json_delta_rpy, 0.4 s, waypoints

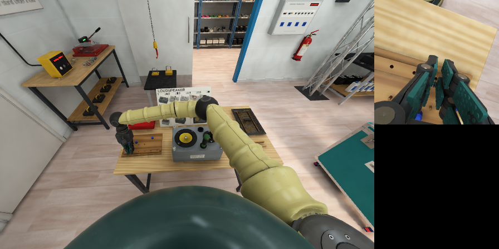R 577 325 67, -26 -1 -97, -1 100 -1, 10. Base. Head -5 48. Camera 129 -6 780, 67 -6 -74, -9 -100 0

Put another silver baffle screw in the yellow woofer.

{"arm": {"position": {"x": 22.4, "y": -147.7, "z": 69.7}, "rotation": {"roll": 0.0, "pitch": 0.3, "yaw": 10.3}, "grip": 0.00}, "head": {"pan": 0.1, "tilt": 0.0}}
